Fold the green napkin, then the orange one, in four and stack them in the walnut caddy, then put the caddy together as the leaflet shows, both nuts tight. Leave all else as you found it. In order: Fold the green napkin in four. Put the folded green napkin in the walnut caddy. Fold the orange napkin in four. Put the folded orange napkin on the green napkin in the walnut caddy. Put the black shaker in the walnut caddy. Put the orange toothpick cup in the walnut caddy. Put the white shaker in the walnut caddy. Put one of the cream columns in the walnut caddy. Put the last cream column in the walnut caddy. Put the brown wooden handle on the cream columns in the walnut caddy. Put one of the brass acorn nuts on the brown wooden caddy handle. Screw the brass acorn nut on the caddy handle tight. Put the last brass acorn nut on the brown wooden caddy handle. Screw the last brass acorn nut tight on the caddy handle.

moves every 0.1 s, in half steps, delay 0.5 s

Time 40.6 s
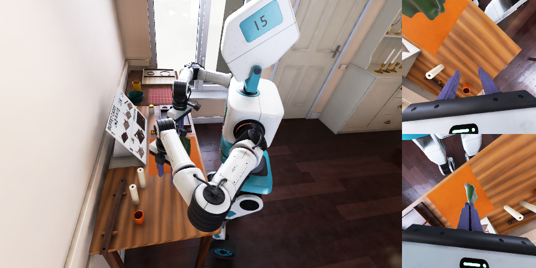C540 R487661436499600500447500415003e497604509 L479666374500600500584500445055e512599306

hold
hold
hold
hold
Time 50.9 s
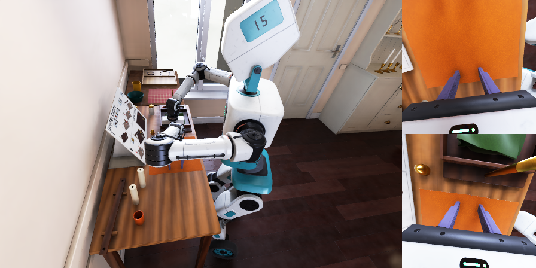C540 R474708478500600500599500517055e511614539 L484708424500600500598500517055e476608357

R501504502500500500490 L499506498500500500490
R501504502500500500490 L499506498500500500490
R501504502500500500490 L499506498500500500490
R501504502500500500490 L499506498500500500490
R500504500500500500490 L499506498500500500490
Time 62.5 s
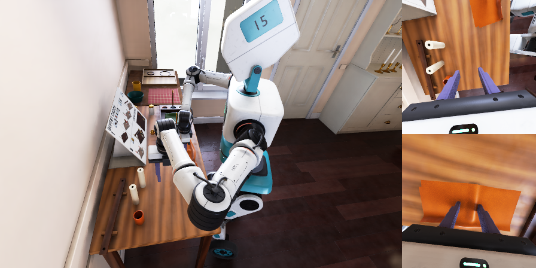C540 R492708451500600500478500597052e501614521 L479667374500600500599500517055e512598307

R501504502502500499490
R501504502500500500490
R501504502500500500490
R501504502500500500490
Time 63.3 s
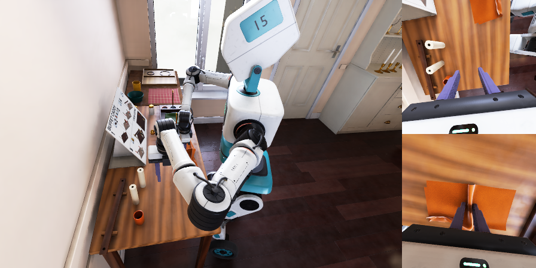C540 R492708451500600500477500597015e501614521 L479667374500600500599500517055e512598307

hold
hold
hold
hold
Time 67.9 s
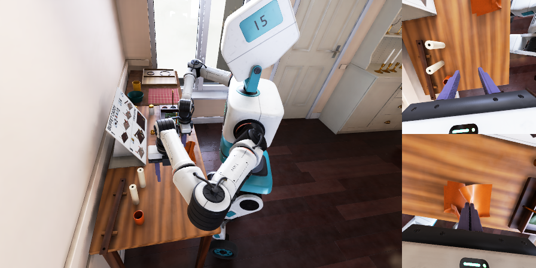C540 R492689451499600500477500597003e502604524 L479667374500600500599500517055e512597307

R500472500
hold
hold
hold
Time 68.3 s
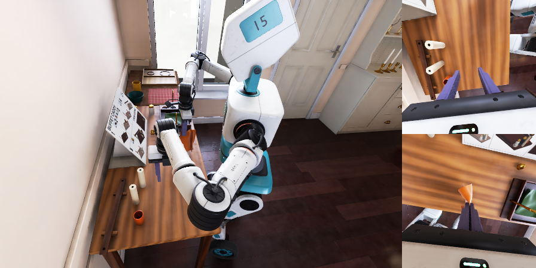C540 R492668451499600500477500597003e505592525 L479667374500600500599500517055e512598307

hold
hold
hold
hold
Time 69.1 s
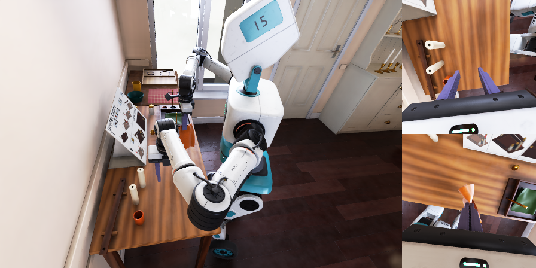C540 R492661451500600500477500597003e506589525 L479667374500600500599500517055e512598307

hold
hold
hold
hold
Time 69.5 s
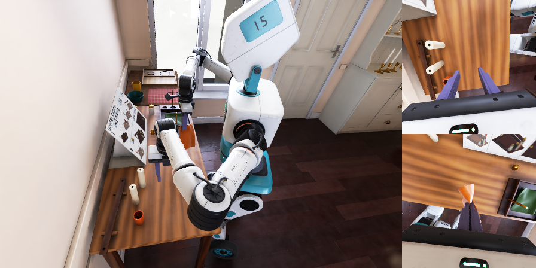C540 R492661451500600500477500597003e506589525 L479667374500600500599500517055e512598307

hold
hold
hold
R495484515
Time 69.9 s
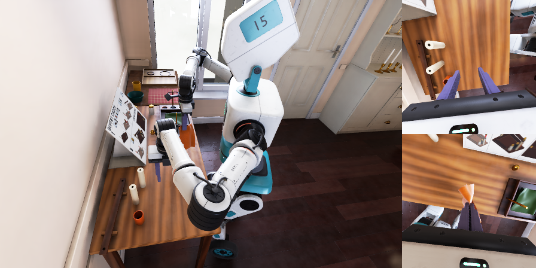C540 R492661451500600500477500597003e506589525 L479667374500600500599500517055e512598307

R491464532
R487444548
R484434562
R480432575499502498500
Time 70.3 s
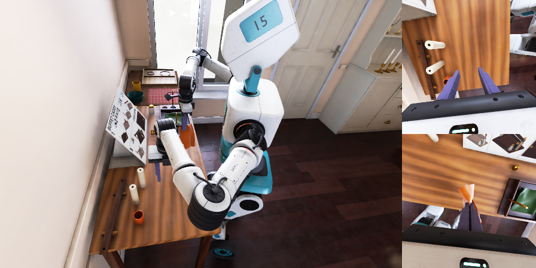C540 R492661451500600500477500597003e506589525 L479667374500600500599500517055e512598307

R479436582
R476450590
R473464595503502501500
R473474599
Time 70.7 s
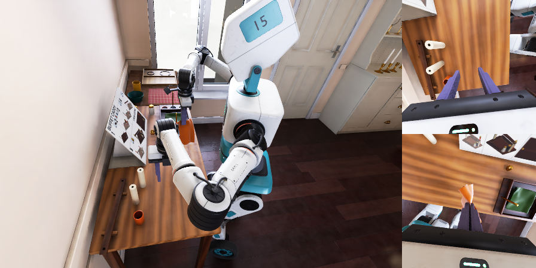C540 R490654458500600500477500597003e509587530 L479667374500600500599500517055e512598307

R472478602502504499500e544506540
R472484602e539506534
R472492597502502499500
R479518582503502501500
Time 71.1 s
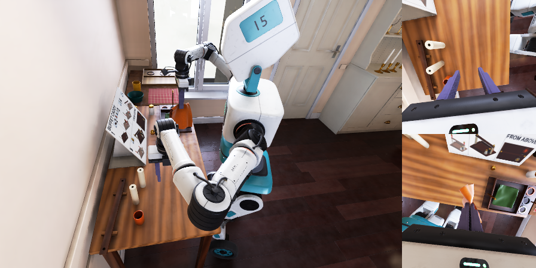C540 R485640475500600499478501598003e519585542 L479667374500600500599500517055e512598307

R485546560503502501500
R490568534
R495578515
R499580507
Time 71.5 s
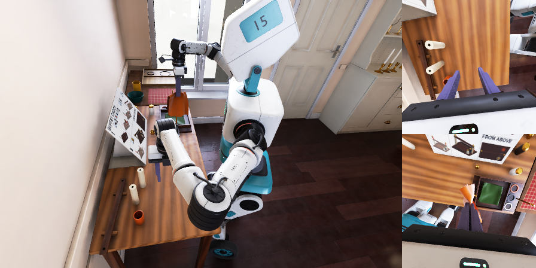C540 R479635497500600499480501598003e529587551 L479667374500600500599500517055e512598307

R500580504
R500580504
R499578507e507524508
R497570519e509518507
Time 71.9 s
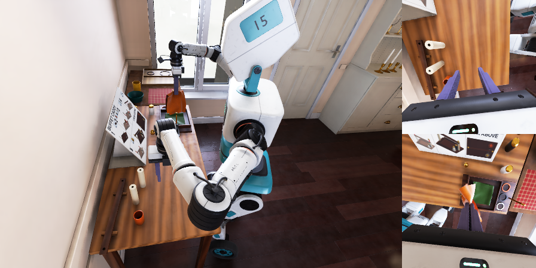C540 R475643511500600500481500598003e533593556 L479667374500600500599500517055e512598307

R493560531
R492552540
R492548544
R491546547
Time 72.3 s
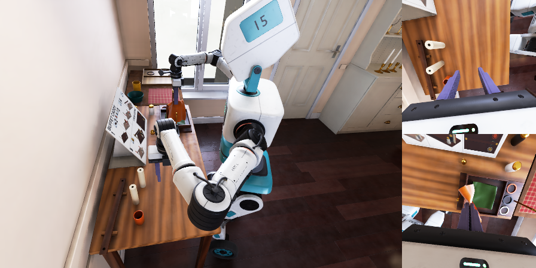C540 R475661512500600500481500598003e534600558 L479667374500600500599500517055e512598307

R493548546
R491548547
R491548547
R491546547
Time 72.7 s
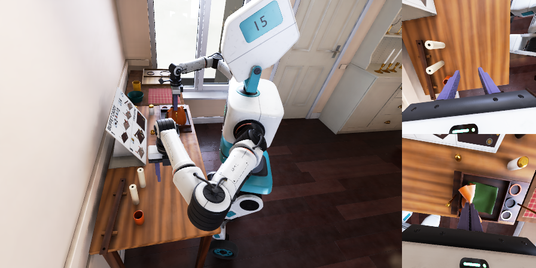C540 R474674517500600500481500598003e536604560 L479667374500600500599500517055e512598307

R493546546
R493542542
R493534535
R494524528
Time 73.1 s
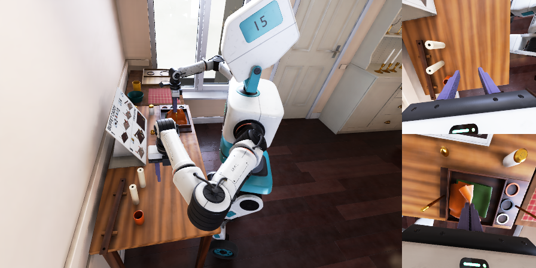C540 R472686529500600500481500598003e539609561 L479667374500600500599500517055e512598307

R498516522500500500518
R499508513
hold
hold
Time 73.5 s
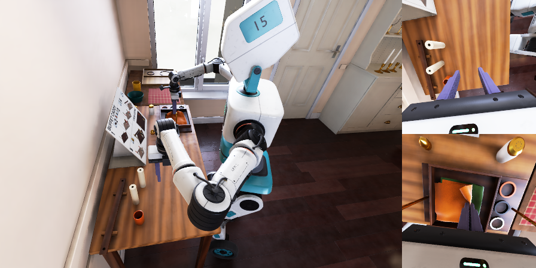C540 R470696538500600500481500598003e540612561 L479667374500600500599500517055e512598307

hold
hold
hold
hold
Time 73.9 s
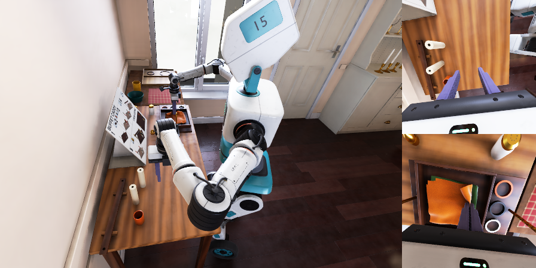C540 R470700543500600500481500598003e540614562 L479667374500600500599500517055e512598307

R499500503
R496498512
R494496524
R494486528
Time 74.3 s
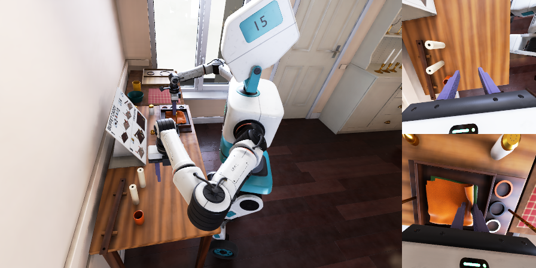C540 R470700543500600500481500598021e540614562 L479667374500600500599500517055e512598307

R496476527
R497468520
R498468512
R498480505
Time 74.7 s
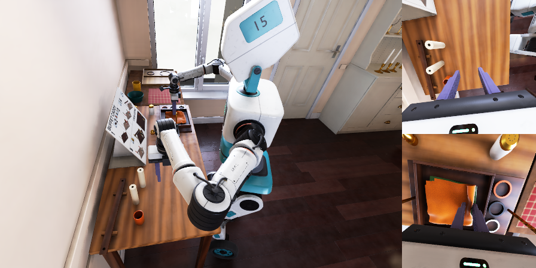C540 R469700544500600500482500598021e540614562 L479667374500600500599500517055e512598307

R499492503
hold
hold
R503484497
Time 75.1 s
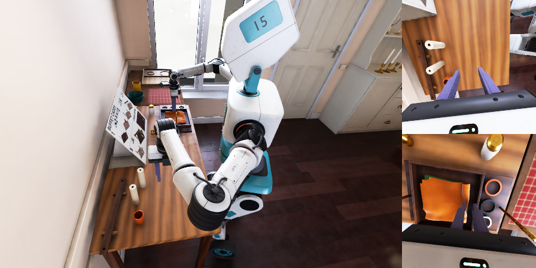C540 R468695550500600500481500598021e541612562 L479667374500600500599500517055e512598307

R509468490
R527464470e520482507
R543472451e530486511
R552484442e532490511
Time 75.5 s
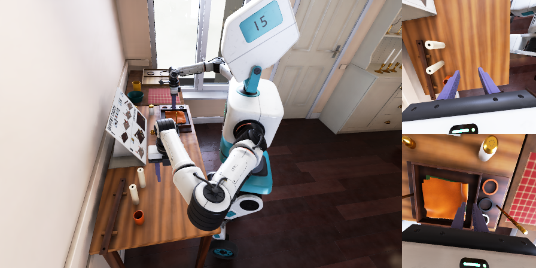C540 R468692551500600500482500598021e541612562 L479667374500600500599500517055e512598307

R550494443
R540500454
R528502467
R517502483
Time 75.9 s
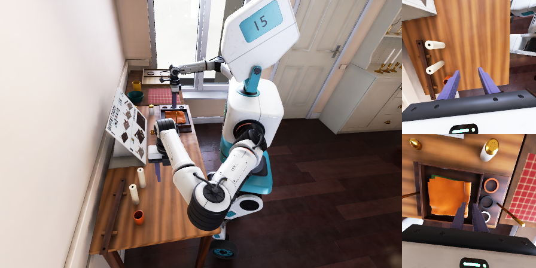C540 R471687548500600500481500598021e544609563 L479667374500600500599500517055e512598307

R506500493
hold
hold
B500500501
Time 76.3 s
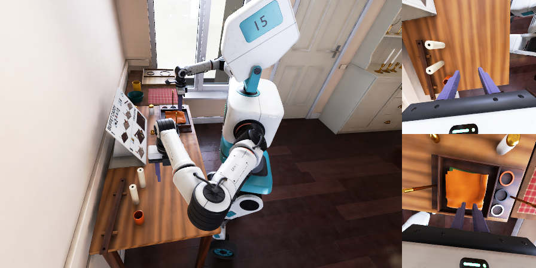C540 R481684536499600501481499598021e550608565 L479667374500600500599500517055e512598307

B500500507
B500500518
B500500531
R497500499 B500500543
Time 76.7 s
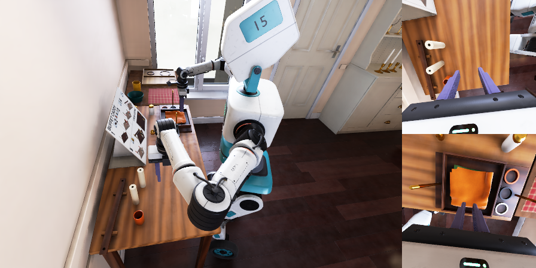C540 R483685534500600500482500598021e551608565 L479667374500600500599500517055e512598307

L501500497 B500500554
R499500498 B500500563
B500500569
R499500498 B500500573
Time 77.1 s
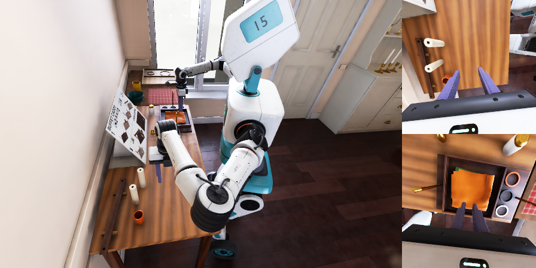C540 R480685532500600500479500598021e547608565 L481667372500600500598500520055e515598305

B500500575
B500500574
B500500571
B500500566
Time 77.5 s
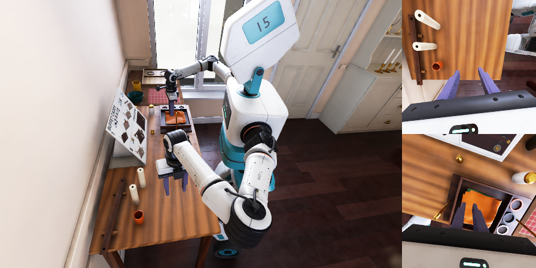C540 R465685515500600500464500593021e526608559 L491667357500600500594500535055e536598297

B500500559
B500500549
R501500502 B500500538
B500500526
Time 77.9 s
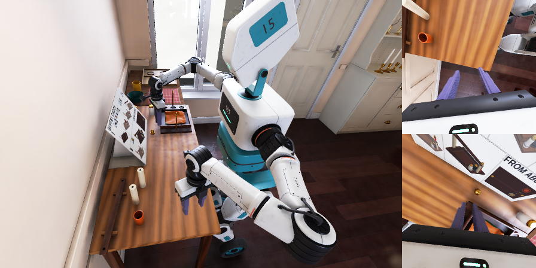C540 R449685488500600500444500583021e498608544 L509667341500600500584500555055e567598292

L498500501 B500500514
R499500503
hold
R501500502
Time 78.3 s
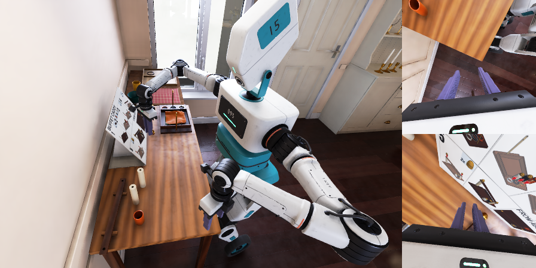C540 R440685464500600500430500571021e478608528 L526667330500600500572500569055e592598293

L500500500
hold
hold
R499478503
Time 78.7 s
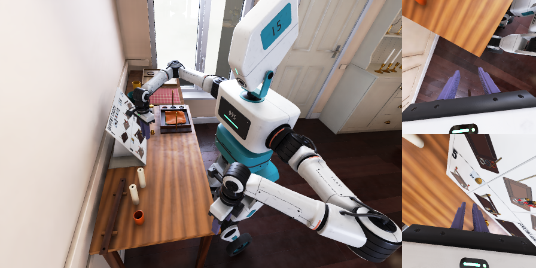C540 R438685458500600500426500568021e473608524 L531667328500600500569500573055e598598294

R497454508500502500538
R487438531499504503500
R472434559497508503500
R460450587497512503500
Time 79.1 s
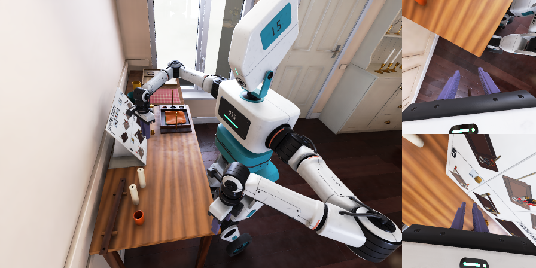C540 R439685458500600500426500568021e474608524 L531667328500600500569500573055e598598294

R451472608498514505500
R448484616496514506500
R448488616496516506500
R447490614497516508500
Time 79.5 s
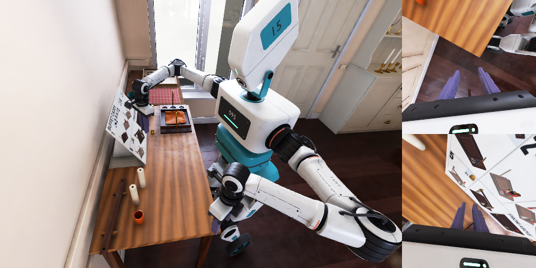C540 R436674463499600499428500569022e476607526 L531667328500600500569500573055e598598294

R445490615497516508500
R446488617497516508500
R446488617497516508500
R446488617497516508500
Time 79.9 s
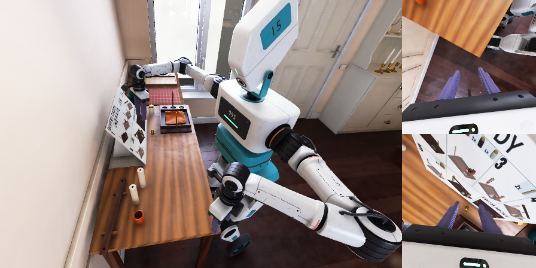C540 R426668486495600496436500576059e485608536 L531667328500600500569500573055e598598294

R445492615497514508500
R447512610499514507500
R452536599499514507500e472494479
R467568567500510504500
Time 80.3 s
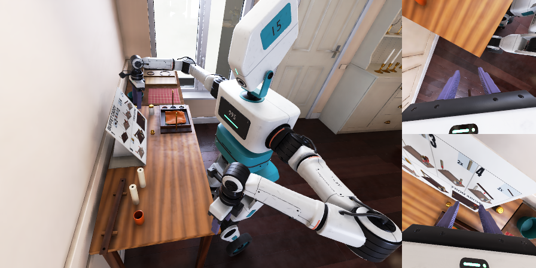C540 R414665511489599493445500584059e491609541 L531667328500600500569500573055e598598294

R481588533
R492580512
R496556501
R499528498
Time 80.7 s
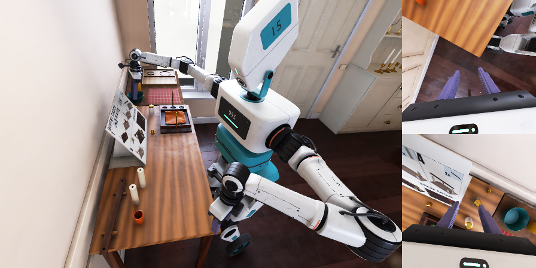C540 R404665533485598491454501589059e489609539 L531667328500600500569500573055e598598294

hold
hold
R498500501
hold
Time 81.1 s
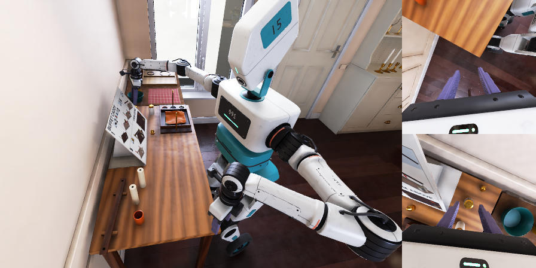C540 R399682543483598491458501591059e485610536 L531667328500600500569500573055e598597294

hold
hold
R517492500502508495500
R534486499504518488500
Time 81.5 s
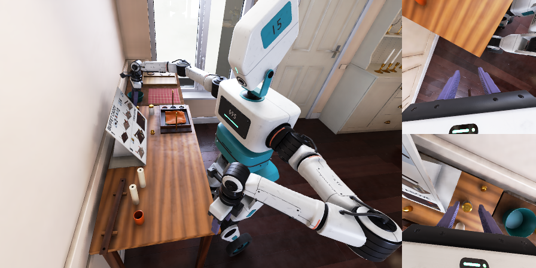C540 R399685543482598492458500591059e485611536 L531667328500600500569500573055e598597294

R554486500505528481500
R564494498507532475500
R553506498507526480500
R533518497504516488500
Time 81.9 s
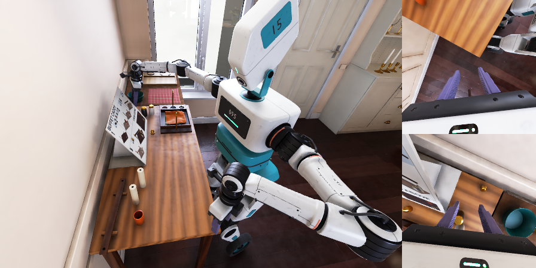C540 R399685543483598492458500591059e485611536 L531667328500600500569500573055e598597294

R517516500501508493500
R504506500
hold
hold
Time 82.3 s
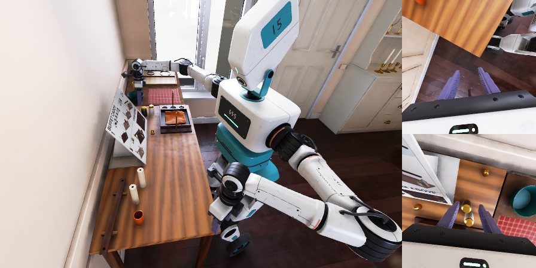C540 R409682543494600498475501597059e488610539 L531667328500600500569500573055e598597294

R506518500
R511538500
R508554499
R502560499
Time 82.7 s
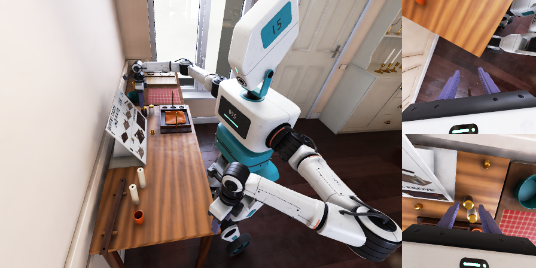C540 R414685543500600500483500599059e489610539 L531667328500600500569500573055e598597294

R500558500
R500546500
R500524500
R500508500
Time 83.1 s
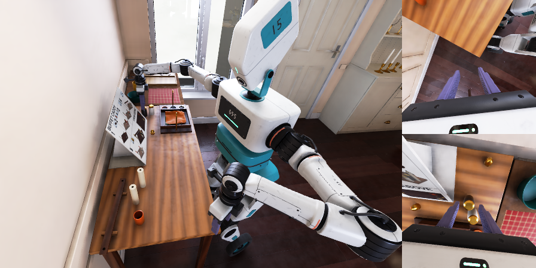C540 R415690543500600500483500599059e489611539 L531667328500600500569500573055e598597294

hold
R500500500500500500460
R500500500500500500460
R500500500500500500460
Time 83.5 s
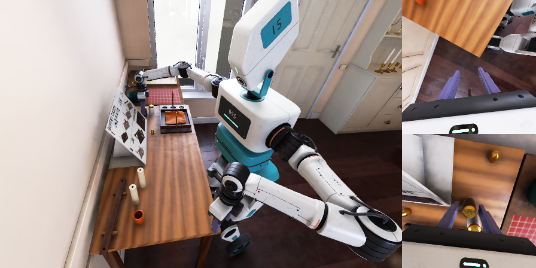C540 R416702543500600500483500599059e488613538 L531667328500600500569500573055e598597294

hold
hold
R500500500500500500460
hold
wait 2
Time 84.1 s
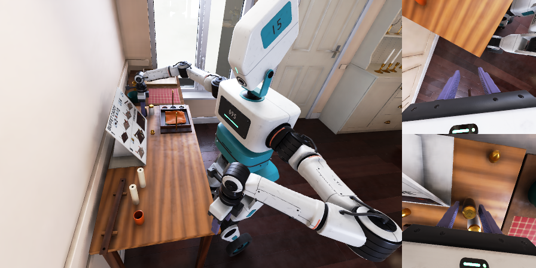C540 R415702543500600500483500599051e487613538 L531667328500600500569500573055e598597294

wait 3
R500480500
R500454500
R500426500
R505410502500504500500
R527410513500520500500
R554422526500540500500
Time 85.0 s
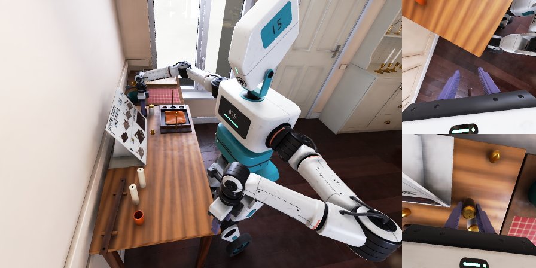C540 R416702543500600500483500599039e487613538 L531667328500600500569500573055e598597294

R582460538497560499500
R600498546497574499500e595504544 Le500500500
R608516549499580498500e604508538
R608518549499582498500e604506529
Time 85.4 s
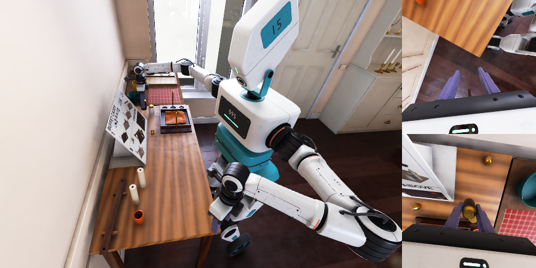C540 R416685543499600500486500599039e491611540 L531667328500600500569500573055e598597294

R609518551499582498500e605504520
R606522550499578498500
R591536543499566498500
R569548533499552498500
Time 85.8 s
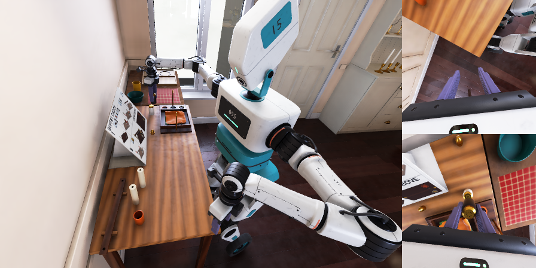C540 R435679552499600500533500594039e508610550 L531667328500600500569500573055e598597294

R539550517500530500500e530510499
R516542507500512500500
R503524501
hold
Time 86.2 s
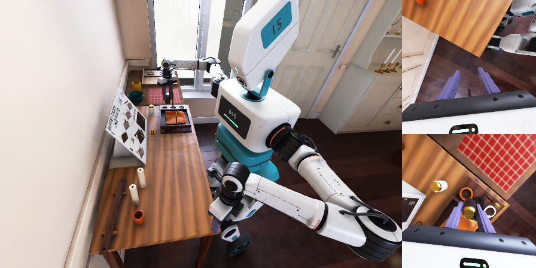C540 R458683563499600500580500559039e531611555 L531667328500600500569500573055e598597294

hold
hold
R500502500
R500506500
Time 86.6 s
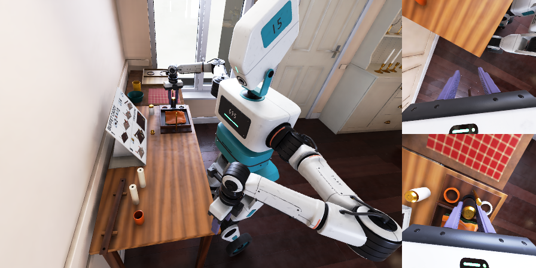C540 R466693566500600500591500542039e539612555 L531667328500600500569500573055e598597294

R498510501
R498510501
R499510498
R500510500
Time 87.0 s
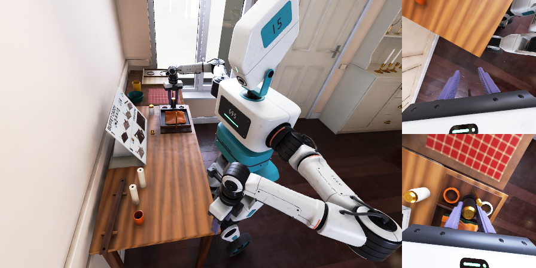C540 R466694566500600500591500543039e539612555 L531667328500600500569500573055e598597294

R500508500
R500508500
R500508500502500499514
R500504500502500499511
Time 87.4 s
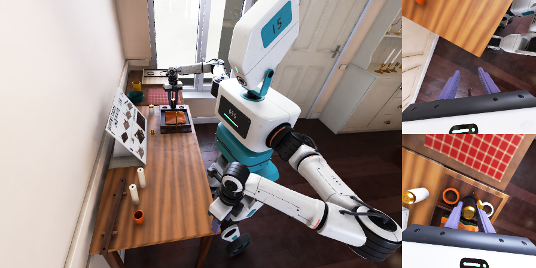C540 R465696566500600500590500543039e538612555 L531667328500600500569500573055e598597294

hold
hold
hold
hold
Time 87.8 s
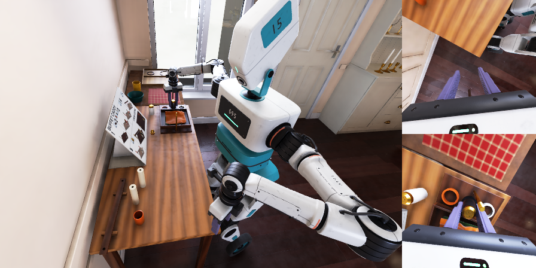C540 R465698566500600500590500543039e538612555 L531667328500600500569500573055e598597294

hold
hold
hold
hold
hold
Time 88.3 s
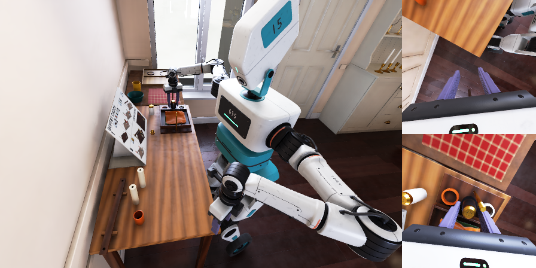C540 R465698566500600501590500543053e537612555 L531667328500600500569500573055e598597294

R500478500
R499452496498500501508
R499436477e511498500
R498434453
R494452416497502499500
R493478382494504496500
